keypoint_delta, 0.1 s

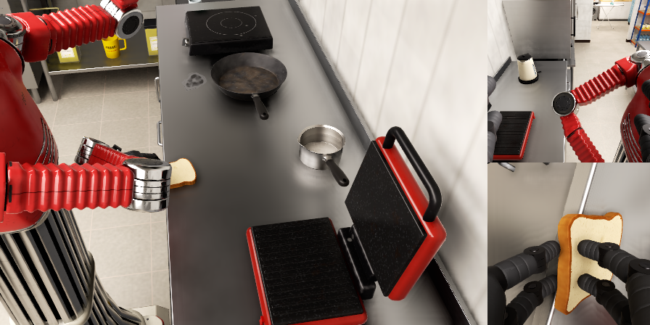R -253 992 1011, 59 71 38, 60 -70 39, 15, tips 18 -15 147, 18 16 147, -18 16 147, -18 -16 147. L -264 374 1000, 15 24 -96, -99 3 -15, 126, tips 18 74 147, 18 -74 147, -18 -74 147, -18 74 147. Camera 1909, 0 68 73, 100 0 0

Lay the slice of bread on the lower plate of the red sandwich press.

R501499500504494503495505497t500503499i500494498m500494498r500504499 L500500500
